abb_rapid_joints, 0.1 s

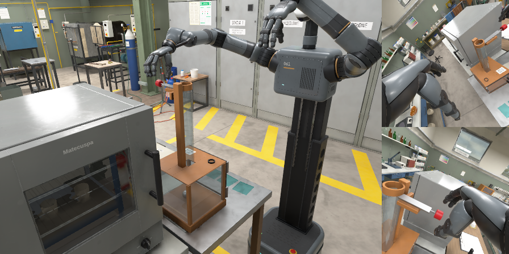R joints 103 79 -92 81 100 -36 30, 759 -321 1456, 32 27 -91, 94 0 33, 68, tips 17 5 124, 27 89 125, 6 89 125, -16 87 122. L joints 99 48 -40 93 73 -112 58, 569 84 1595, 0 0 -100, -100 0 0, 96, tips 17 13 122, 29 -106 124, 6 -107 125, -18 -107 121. Torso joints 879. Camera 1485 593 1725, -64 -65 -41, -70 71 -3
T_ROB_R: MoveAbsJ [102.6,78.6,-92.1,81.2,99.8,-35.9,29.9], vmax, fine, tool0;
T_ROB_R: g_MoveTo 67.6;
T_ROB_R: Set_thumb [16.7,5.2,123.6];
T_ROB_R: Set_index [27.5,89.5,124.9];
T_ROB_R: Set_middle [5.6,89.1,124.5];
T_ROB_R: Set_ring [-16.1,86.5,121.5];
T_ROB_L: MoveAbsJ [99.3,48.1,-39.9,92.7,73.4,-112.4,58.3], vmax, fine, tool0;
T_ROB_L: g_MoveTo 96.0;
T_ROB_L: Set_thumb [16.8,12.6,122.0];
T_ROB_L: Set_index [29.1,-105.9,123.5];
T_ROB_L: Set_middle [5.6,-106.9,124.6];
T_ROB_L: Set_ring [-18.0,-107.0,121.0];
Set_torso [879.3];

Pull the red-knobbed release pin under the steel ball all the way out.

T_ROB_R: MoveAbsJ [104.7,86.0,-91.3,90.2,97.8,-38.5,33.2], vmax, fine, tool0;
T_ROB_R: g_MoveTo 74.8;
T_ROB_R: Set_thumb [17.0,1.0,123.4];
T_ROB_R: Set_index [27.9,92.4,124.8];
T_ROB_R: Set_middle [5.6,92.6,124.4];
T_ROB_R: Set_ring [-16.5,93.0,121.3];
T_ROB_L: MoveAbsJ [99.3,48.1,-39.9,92.8,73.4,-112.4,58.4], vmax, fine, tool0;
